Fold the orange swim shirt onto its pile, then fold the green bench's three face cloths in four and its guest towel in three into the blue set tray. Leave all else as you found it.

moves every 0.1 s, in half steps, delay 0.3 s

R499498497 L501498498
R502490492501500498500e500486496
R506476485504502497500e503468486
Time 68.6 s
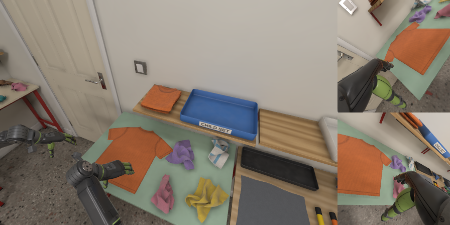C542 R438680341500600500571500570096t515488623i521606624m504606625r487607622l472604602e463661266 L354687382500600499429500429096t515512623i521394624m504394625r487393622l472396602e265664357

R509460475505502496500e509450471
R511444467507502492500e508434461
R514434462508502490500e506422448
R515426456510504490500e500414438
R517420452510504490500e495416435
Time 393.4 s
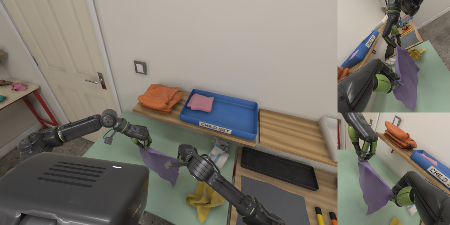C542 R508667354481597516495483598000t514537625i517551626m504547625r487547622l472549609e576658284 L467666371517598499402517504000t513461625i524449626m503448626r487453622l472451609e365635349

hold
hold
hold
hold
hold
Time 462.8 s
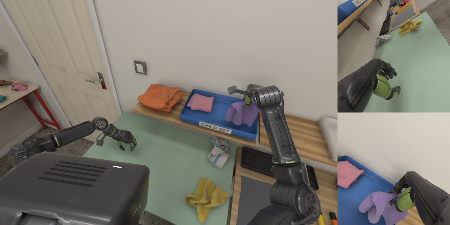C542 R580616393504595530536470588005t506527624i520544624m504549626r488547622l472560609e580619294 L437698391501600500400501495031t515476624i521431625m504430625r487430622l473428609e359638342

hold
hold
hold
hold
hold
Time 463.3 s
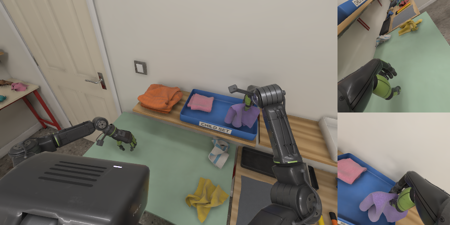C542 R580616392504596529536472589005t506527624i520544623m504549626r488547622l472560609e580619294 L437698391501600500400501495031t515476624i521431625m504430625r487430622l473428609e359638342

hold
R501502498496500503500
R502508501492500502500
R503514504489500503500
R502520505488500505500
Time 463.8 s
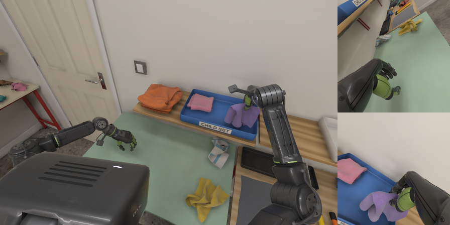C542 R580616392504596529536472589005t506527624i520544623m504549626r488547622l472560609e580619294 L437698391501600500400501495031t515476624i521431625m504430625r487430622l473428609e359638342

R504522509492500502500
R508520514496500500500
R509520517497500498500
R509520517
R509518517501502498500
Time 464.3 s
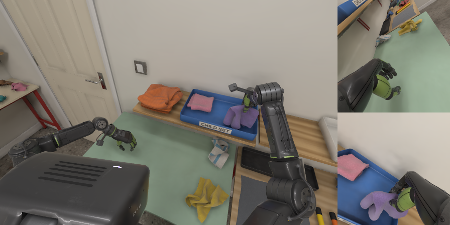C542 R580621394501598520537481591005t507527624i520544623m504549626r488547622l472560609e577619298 L437698391501600500400501495031t515476624i521431625m504430625r487430622l473428609e359638342

R511518518502502497500
R511518518504500497500
R508518518504500497500
R509516517505502496500
R508514514
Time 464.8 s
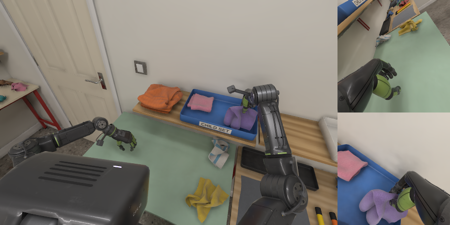C542 R583627400503598520537480591005t507527624i520544623m504549626r488547622l472560609e575620300 L437698391501600500400501495031t515476624i521431625m504430625r487430622l473428609e359638342

R506510510504500497500
R503506506
R503502502
hold
R500498496
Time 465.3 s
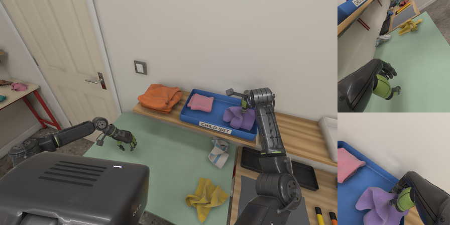C542 R585631405506597523536476590005t507527624i520544623m504549626r488547622l472560609e573622302 L437698391501600500400501495031t515476624i521431625m504430625r487430622l473428609e359638342

hold
hold
hold
R503502502501502498500
R505506507504502497500
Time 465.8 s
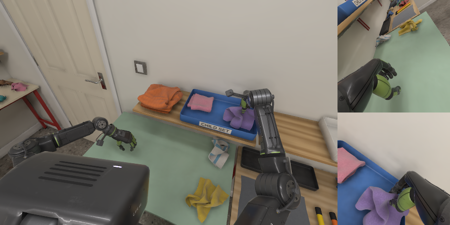C542 R585631405506597523536476590005t507527624i520544623m504549626r488547622l472560609e573622302 L437698391501600500400501495031t515476624i521431625m504430625r487430622l473428609e359638342

R507512513505500496500
R509514517505500496500e493498508
R511516518506502494500
R511514518507502495500
R509516517507502495500
R510516515509502496500t510525493
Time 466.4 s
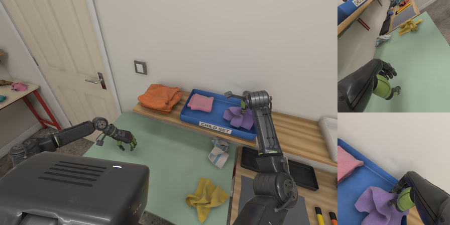C542 R587634409509596526536472589005t507527624i520544624m504549626r488547622l472560609e572623303 L437698391501600500400501495031t515476624i521431625m504430625r487430622l473428609e359638342

R508512514508500498500
R506508510505500498500
R503504504
R501500498503500499500
hold
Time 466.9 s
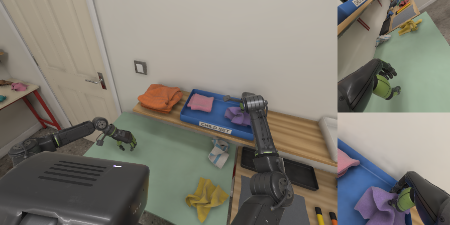C542 R590639414513594532536465587005t506527624i520545624m503549627r488548622l472560609e571625305 L437698391501600500400501495031t515476624i521431625m504430625r487430622l473428609e359638342

hold
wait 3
R500500496
hold
hold
hold
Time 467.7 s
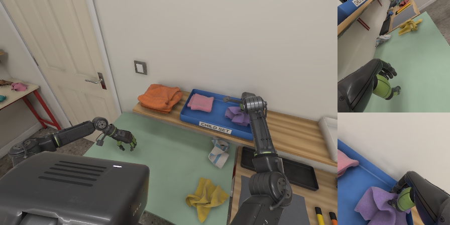C542 R590639415514593533536464586005t506527624i520545624m503549627r488548622l472560609e571626304 L437698391501600500400501495031t515476624i521431625m504430625r487430622l473428609e359638342

R502498505505500498500
R500500512509500496500
R498502515511500497500
R498502515511498497500
R500500509
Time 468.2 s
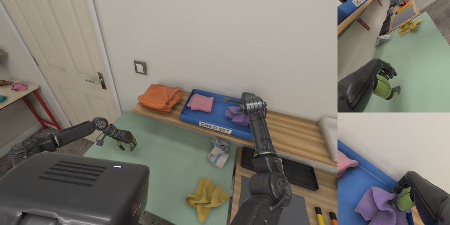C542 R590640417515592537535460585005t506527624i520545624m503549627r488548622l472560609e570627305 L437698391501600500400501495031t515476624i521431625m504430625r487430622l473428609e359638342

hold
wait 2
R502496497t510521494i499493497m501494496r500502500l500502501
R502492497503502499500t509507499i501512503m500510500r499511501l500510502
R501488494t509492501i501528503m500521500r498530502l500518501
R499486493500502500500t508485501i501530501m500530500r499528500
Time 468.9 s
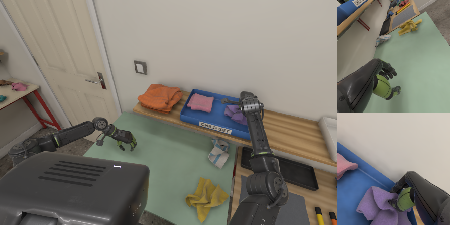C542 R590640419516590540533457584005t506527623i520546624m503550627r487548622l472560609e569627305 L437698391501600500400501495031t515476624i521431625m504430625r487430622l473428609e359638342

R499484493500502500500t504483501i500524498m501521499r501519499l501511499
R499484493t501491500m501511498r502508498l501507499
R501486494i500505499
R500488496
hold
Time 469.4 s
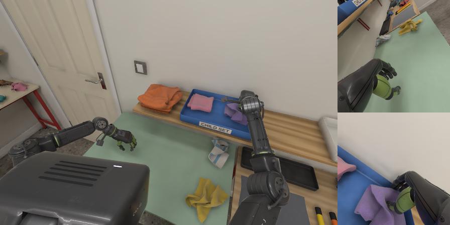C542 R590637418517590541535456583050t515514625i521578626m504580626r487579623l472579610e570627305 L437698391501600500400501495031t515476624i521431625m504430625r487430622l473428609e359638342

hold
hold
hold
hold
hold
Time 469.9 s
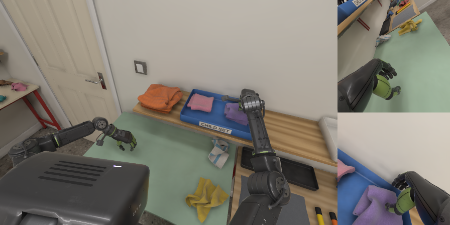C542 R590635418517590541535456583053t515513624i521580625m504581625r488581622l473583609e570626305 L437698391501600500400501495031t515476624i521431625m504430625r487430622l473428609e359638342

R500486496
R501474494503500499500
R498462492505498498500
R498458487m500499500
R500462475497500501500
R500470463492500502500
R501474457491500504500
R501476457491500504500
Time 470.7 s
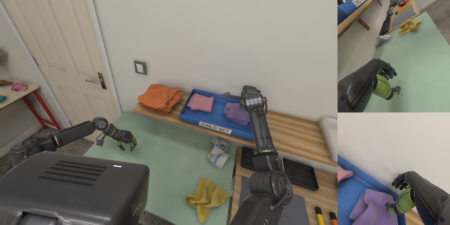C542 R589627416517589542534455582053t515513624i521581625m504580625r488581622l473583609e571623304 L437698391501600500400501495031t515476624i521431625m504430625r487430622l473428609e359638342

R500480463491498504500
R499484472
R500490484497500501500
hold
hold
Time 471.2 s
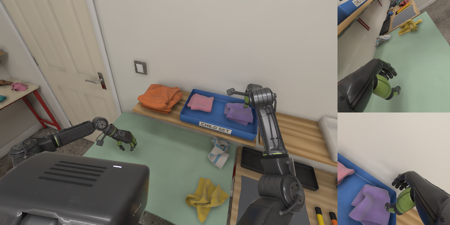C542 R589622407514592536535462586052t515513624i521581625m504580625r488581622l473583609e575621300 L437698391501600500400501495031t515476624i521431625m504430625r487430622l473428609e359638342

hold
R506500481504500500500
R513502459511500497500
R522506439515500494500e549528436
R526506430517500494500
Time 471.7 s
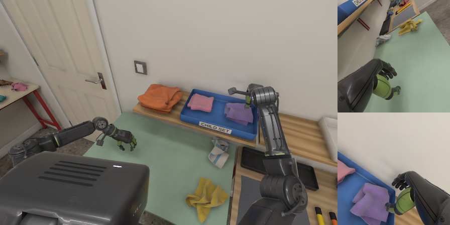C542 R590622404515592537535460585052t515513624i521581625m504580625r488581622l473583609e577621298 L437698392501600500400501495031t515476624i521431625m504430625r487430622l473428609e359638342

R529508424519500495500
R527508428519500495500
R521508438515500494500
R514504455509500496500
R506500476505500498500
